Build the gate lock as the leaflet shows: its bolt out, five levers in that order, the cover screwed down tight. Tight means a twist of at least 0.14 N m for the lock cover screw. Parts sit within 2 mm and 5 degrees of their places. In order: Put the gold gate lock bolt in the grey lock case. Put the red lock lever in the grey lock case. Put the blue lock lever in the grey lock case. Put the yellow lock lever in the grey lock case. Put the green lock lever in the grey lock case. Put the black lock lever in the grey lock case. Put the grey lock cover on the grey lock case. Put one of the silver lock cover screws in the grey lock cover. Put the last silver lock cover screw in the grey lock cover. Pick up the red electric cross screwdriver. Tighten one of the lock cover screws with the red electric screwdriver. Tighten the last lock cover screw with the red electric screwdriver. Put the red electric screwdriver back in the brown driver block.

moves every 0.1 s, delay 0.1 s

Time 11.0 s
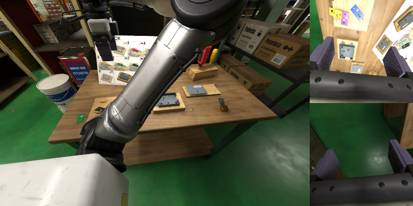C546 R588526264500600500488500599094e544518207 L458543357500600500488500599094e523504308 E583546

hold
R500498500 L500498500
R500494500e500494500 L500494500e500494500
R500488500e501486499 L500487500e500486500
R501481500e501480499 L500481500e500480500
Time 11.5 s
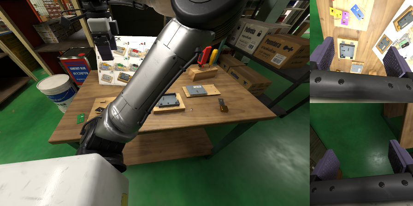C546 R588525264500600500488500599094e544518207 L458543357500600500488500599094e523504308 E583546

R501476500e499479503 L500477500e500478500
R500472500e494477508 L500472500e499477500
R500475501e496478506 L500475500e499478500
R500478501e500479500 L500479500e500478500
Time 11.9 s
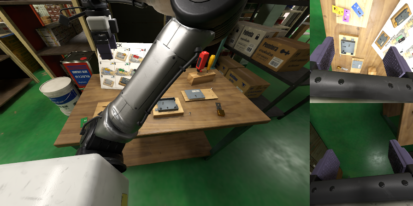C546 R588524264500600500489500599094e542518209 L458541357500600500488500599094e523504308 E583546

R500479500e500478500 L500479500e500478500
R500477499e498478501 L500478500e500479500
R499480500e501480499 L500480500e500480500
R500481500e501480499 L500480500e500480500
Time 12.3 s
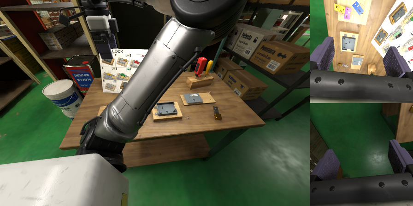C546 R588524264500600500489500599094e542518209 L458541357500600500488500599094e523504308 E583546

R500480500e500480500 L500480500e500480500
R500480500e500480500 L500480500e500480500
R500481500e502481499 L500481500e500480500
R500480500e501480500 L500480500e500480500
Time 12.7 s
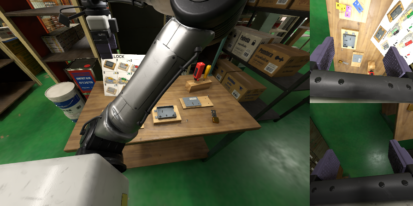C546 R588524264500600500489500599094e543518209 L458541357500600500488500599094e523504308 E583546

R500479500e499479501 L500480500e500480500
R500480500e501480500 L500481500e500480500
R500484500e505481494 L500484500e501481501
R500491500e506484492 L500490500e502485501
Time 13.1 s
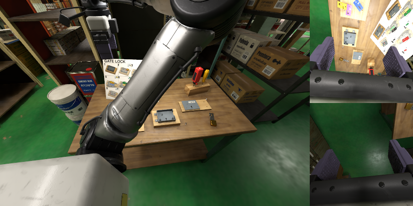C546 R588524264500600500488500599094e543518208 L458542357500600500488500599094e523504308 E583546

Re503492495
hold
hold
hold
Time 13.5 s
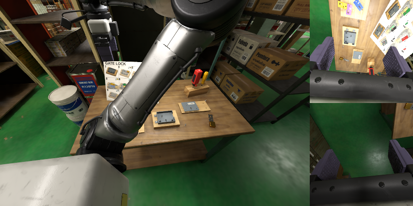C546 R588526264500600500489500599094e544518206 L458543357500600500488500599094e523504308 E583546

R500499500
hold
B500500504
B500500510
B501500516
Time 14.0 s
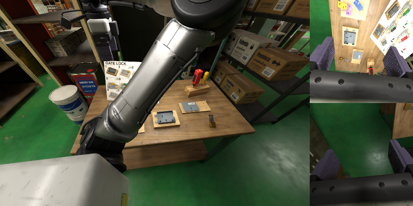C546 R588526264500600500489500599094e544518207 L458543357500600500488500599094e523504308 E583546

B501500522
B501500528
B501500534
B502500540
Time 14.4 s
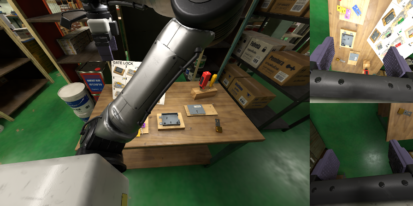C546 R588526264500600500489500599094e544518207 L458543357500600500488500599094e523504308 E583546

B502500546
B502499551
B503499555
B503500559
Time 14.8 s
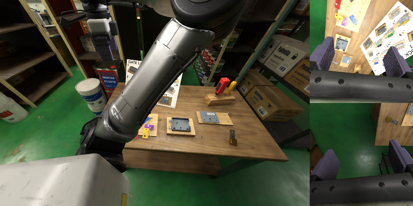C546 R588526264500600500489500599094e544518207 L458543357500600500488500599094e523504308 E583546

B503500564
B503499569
B504498572
B504498575
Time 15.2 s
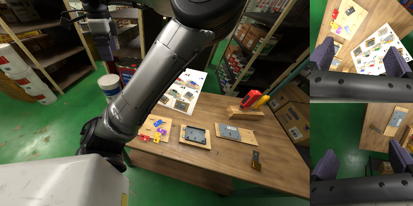C546 R588526264500600500489500599094e544518207 L458543357500600500488500599094e523504308 E583546

L501500500 B504498578
B504498581
B505498583
B504497584
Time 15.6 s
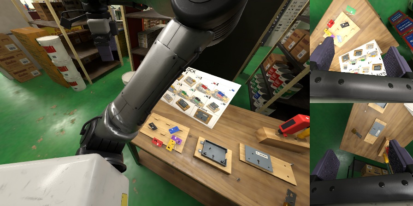C546 R588526264500600500489500599094e544518207 L458543357501600500488500599094e523504308 E583546

B504496585
B504496586
B504496586
B503496586
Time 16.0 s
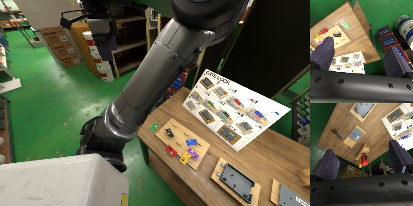C546 R588525264500600500489500599094e544518207 L458543357501600500488500599094e523504308 E583546

B503496585
B503496584
B503496583
B502496581
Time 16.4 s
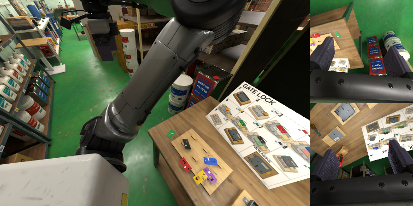C546 R588525264500600500489500599094e544518207 L458543357501600500488500599094e523504308 E583546

B501495578
B501496575
B501496572
B501496569
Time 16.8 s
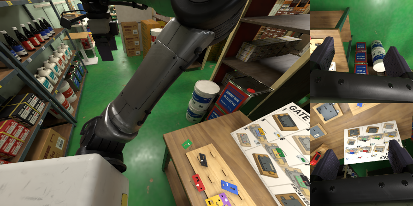C546 R588525264500600500489500599094e544518207 L458543357501600500488500599094e523504308 E583546

B501497565
B500497561
B500497556
B500498551
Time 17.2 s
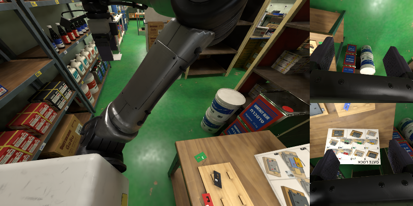C546 R588526264500600500489500599094e544518207 L458543357500600500488500599094e523504308 E583546

B500498546
B500498540
B500498535
B500499529
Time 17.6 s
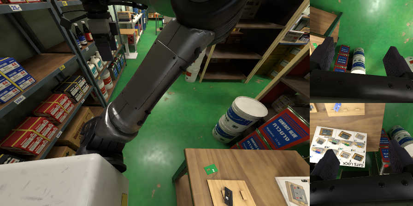C546 R588526264500600500489500599094e544518207 L458543357500600500488500599094e523504308 E583546

B500499523
B500500517
B500500511
hold
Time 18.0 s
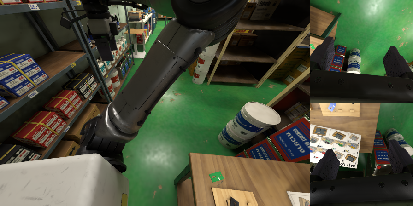C546 R588526264500600500489500599094e544518207 L458543357500600500488500599094e523504308 E583546

hold
hold
hold
hold
E496500
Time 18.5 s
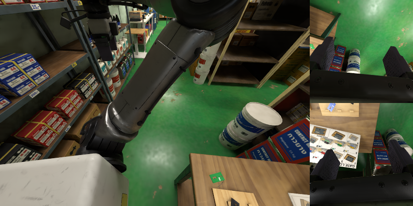C546 R588525264500600500489500599094e544518207 L458543357500600500488500599094e523504308 E583546

E482502
E459504
E432507
E405509
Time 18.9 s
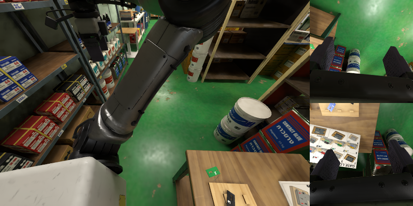C547 R583525276500600500475500597094e547518213 L441543350500600500475500597094e512504310 E575547

E380511
E359513
E342515
E331516
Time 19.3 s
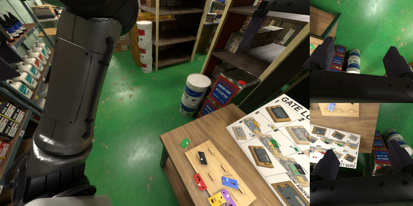C550 R547524313500600500427500568094e550517241 L388542300500600500427500568094e469503305 E543550

E325517
E326517
E332516
E343515
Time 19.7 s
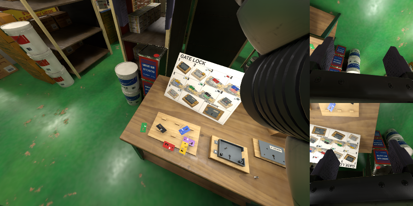C554 R480523323500600500400500500094e532515272 L372540205500600500400500500094e428502264 E500554

E359513
E380511
E405509
E433507
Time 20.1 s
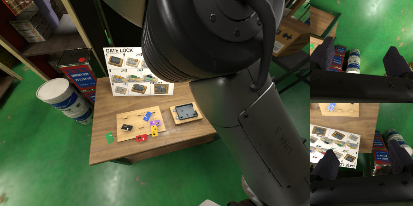C557 R436522299500600500415500447094e507515283 L406540142500600500415500447094e424501221 E468557

hold
hold
hold
hold
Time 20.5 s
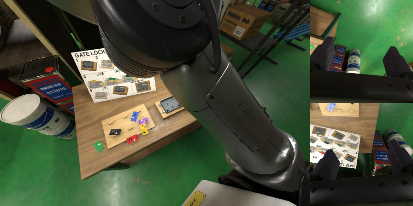C558 R428522290500600500422500437094e500514283 L419539130500600500423500437094e426501211 E461558

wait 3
R504503502500502500460
R510507504500504500460
R521512508500507500460
R531517511500511500460
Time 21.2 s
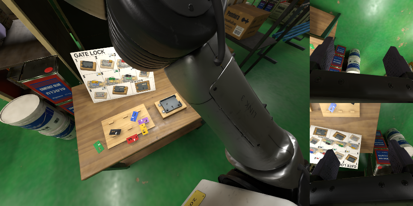C558 R431524291500600501420500440084e507513292 L419539130500600500423500437094e426501211 E461558

R540521514500514500465
R545524515499515500500
R545526516499516500500e551500537
R544526516499516500500e548501530
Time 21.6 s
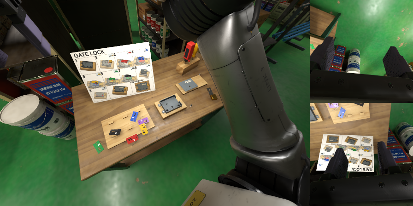C558 R448534297499600501410500457048e528512310 L419539130500600500423500437094e426501211 E461558

R545525516500516500500e548504527
R546525516500516499500e548506524
R545525516499516499500e547507520
R544525516499516500500e546509518
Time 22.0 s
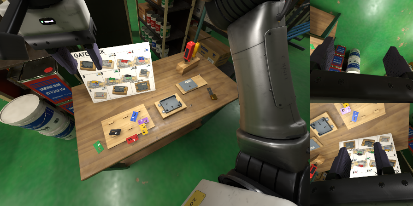C558 R468545303500600501402500480045e549514321 L419539130500600500423500437094e426501211 E461558

R543526516500516500500e546511516
R543526516500516500500e544512513
R543528517500516499500e545515511
R544528518500515499500e546518509
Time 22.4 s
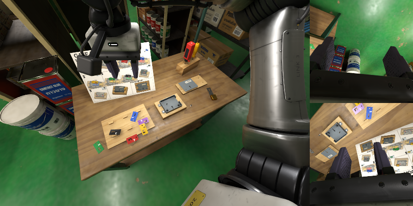C558 R487557310499600501400499504045e569520327 L419540130500600500423500437094e426501211 E461558

R545527518500515500500e547520507
R546525516500516500500e548521504
R546527516500516500500e548524502
R545529516499516499500e547526500
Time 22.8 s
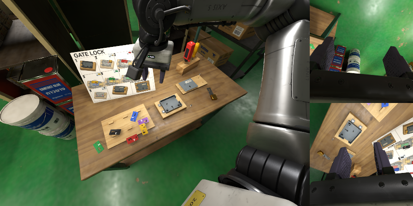C558 R506568317500600501404499528045e589529329 L419539130500600500423500437094e426501211 E461558

R545530517499516499500
R545529517500516500500
R545528517500516500500
R545527517500516499500
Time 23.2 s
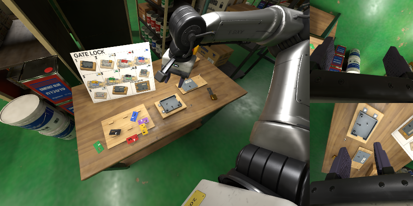C558 R526581325499600500413499550045e610544327 L419539130500600500423500437094e426501211 E461558

R545526517500516499500
R546526517500515500500
R545526515500515500500
R544527514500516499500
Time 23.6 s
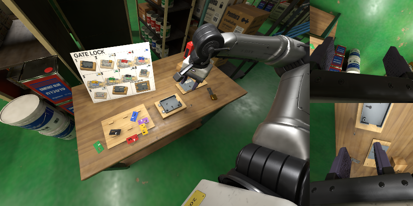C558 R545592332499600500427500568045e627562319 L419539130500600500423500437094e426501211 E461558

R543527515501516499500
R542527516501516499500
R542527516500516499500
R544528516500516500500
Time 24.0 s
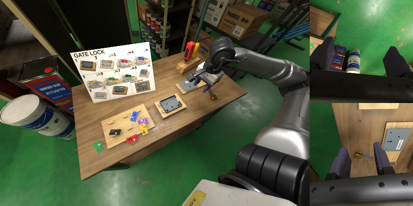C558 R564604338500600500446500584045e639577307 L419539130500600500423500437094e426501211 E461558

R546528515500516500500
R546528515500516500500
R545527517501516499500
R544527518501515499500
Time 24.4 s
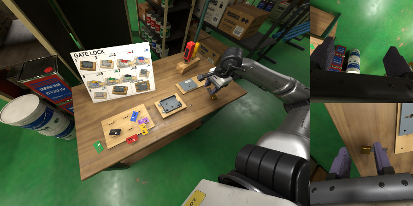C558 R583616344500600499467500595045e647587294 L419539130500600500423500437094e426501211 E461558

R543529517500515500500
R540531515500514500500e507511481
R525532510501509500500e503509489
R509531506e501504496
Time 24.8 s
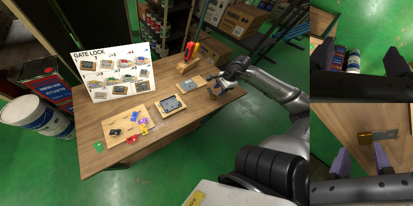C558 R601629351500600499488501599045e650591286 L419539130500600500423500437094e426501211 E461558

R501524503e499501501
R500516502500500499500e499500502
R499508501
hold
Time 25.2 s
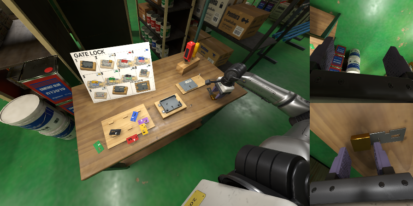C558 R602639352501600500489501599045e650591286 L419539130500600500423500437094e426501211 E461558

hold
hold
R500505500501500501500
R500511500
R500514499501500501500
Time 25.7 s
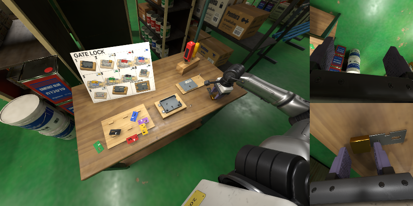C558 R602640352500600501489499599045e650591286 L419539130500600500423500437094e426501211 E461558

R500513500
R500512500
R500510500
R500505500
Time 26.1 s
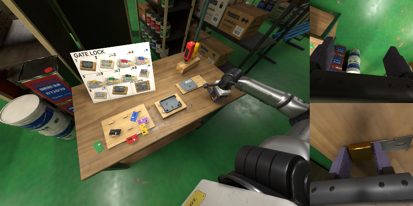C558 R602646352499600501489499599045e650591286 L419539130500600500423500437094e426501211 E461558

hold
hold
R500500500500500500479
hold
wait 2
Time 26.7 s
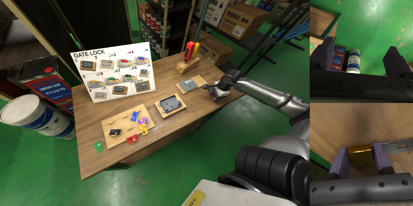C558 R602647352499600501489499599041e650591286 L419539130500600500423500437094e426501211 E461558

hold
hold
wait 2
R500494500e500504498
R500487499
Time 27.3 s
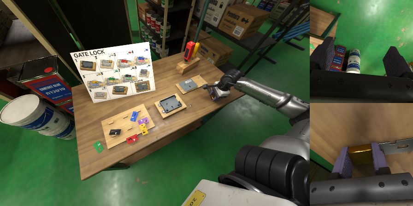C558 R602646352499600501489499599037e650592286 L419539130500600500423500437094e426501211 E461558

R499476499
R497467499500499500500e500498501
R491466499500493500500e498497505
R484472497500486500500e497494509
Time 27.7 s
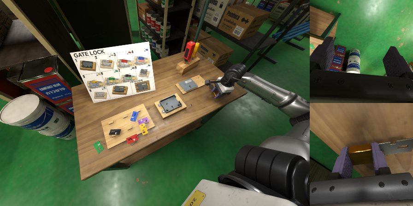C558 R600634351499600501485499599037e650591286 L419539130500600500423500437094e426501211 E461558

R474482496500478500500e495492514
R467492494499471500500e493490519
R463498495500467500500e491487522
R461501495500466500500e488486525
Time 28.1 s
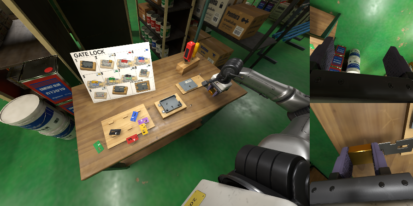C558 R587629349499600501448499585037e647587293 L419539130500600500423500437094e426501211 E461558

R460500495500465500500e486479528
R459498495500465500500e482475531
R459498495500465500500
R459499495500465500500
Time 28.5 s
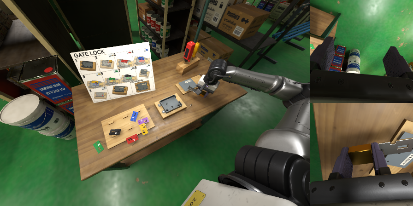C558 R569629347500600500412499547037e640577306 L419540130500600500423500437094e426501211 E461558

R460501494500465500500
R461500494500465500500
R460500493500465500500
R460499493500466500500
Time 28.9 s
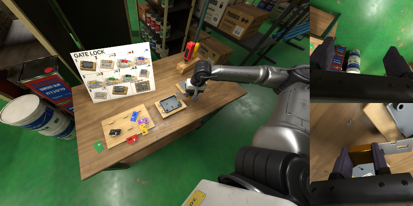C558 R552630344500600500400500496037e628570319 L419540130500600500423500437094e426501211 E461558

R463498494500469500500
R469498496500473501500
R479500498500481501500
R489503499500490500500
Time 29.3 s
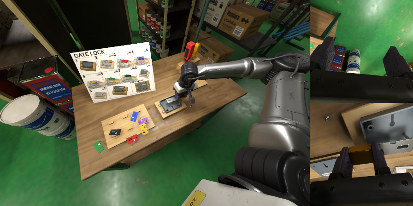C558 R539630342500600500409500458037e617565327 L419540130500600500423500437094e426501211 E461558

R496503500
R499501500500499500500
hold
hold
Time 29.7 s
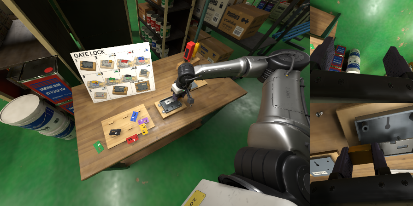C558 R537631342500600500411500455037e615565328 L419540130500600500423500437094e426501211 E461558

R501500501
R501501501500501500500
R501503500
R501505500
R500505500
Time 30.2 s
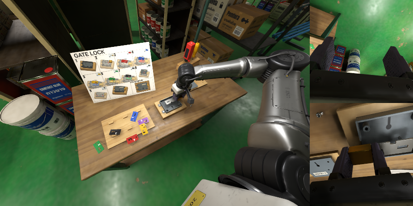C558 R538632342500600500410500455037e616566328 L419540130500600500423500437094e426501211 E461558

R500505500
R499505500
R500506500
R500506500
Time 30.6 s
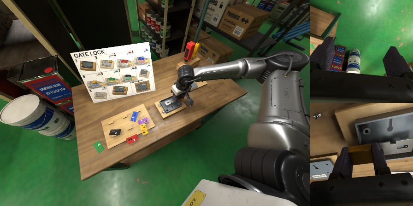C558 R538634342500600500410500456037e615566328 L419540130500600500423500437094e426501211 E461558

R500499500
hold
hold
hold
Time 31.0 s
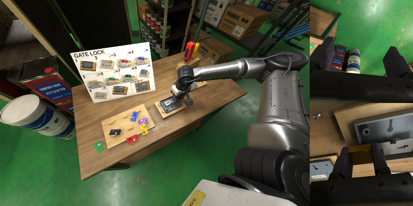C558 R538634342500600500410500456037e615566328 L419540130500600500423500437094e426501211 E461558

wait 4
R501500500
R501502500
R500505500
R500507500
R500499500
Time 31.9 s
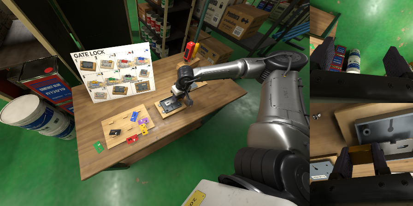C558 R538634342500600499410500456037e615566328 L419540130500600500423500437094e426501211 E461558

hold
hold
R501500500
hold
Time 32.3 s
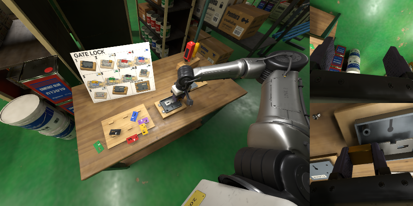C558 R538634343500600500410500456037e615566328 L419540130500600500423500437094e426501211 E461558

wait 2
R500500500
R500501500
R500502500
R499504500
R500507499
R500499500
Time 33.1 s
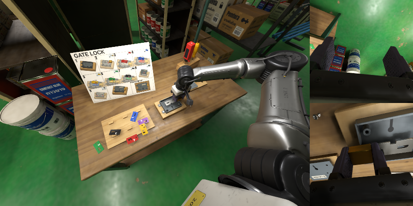C558 R538634342500600500410500456037e615566328 L419540130500600500423500437094e426501211 E461558

hold
hold
R500500500
hold
